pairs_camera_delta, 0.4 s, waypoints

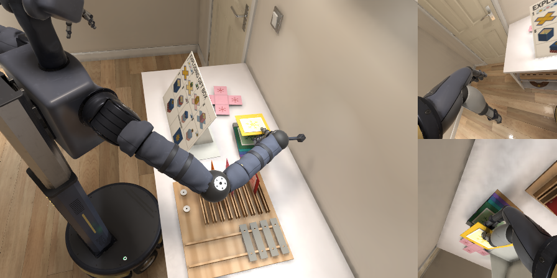R 231 -33 1197, -14 -61 78, -2 79 61, 0, tips 15 39 124, 23 52 126, 6 53 125, -10 43 55, -22 42 51. L -541 -460 1176, -6 63 78, -66 56 -50, 96, tips 15 12 123, 21 -106 124, 4 -106 125, -13 -107 122, -28 -104 102. Base. Camera 1002, 6 -63 -78

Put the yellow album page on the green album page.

R: position x=-2 y=-4 z=+8 rotation rx=-1.0 ry=-2.5 rz=+2.7 thumb thumb_x=+3 thumb_y=+23 thumb_z=-10 index index_x=-2 index_y=-12 index_z=-5 middle middle_x=-1 middle_y=-11 middle_z=-5 ring ring_x=+0 ring_y=+0 ring_z=+0 little little_x=+1 little_y=-1 little_z=+1 | L: position x=+0 y=+0 z=+0 | base forward=+0 left=+0 turn_left=+0.0
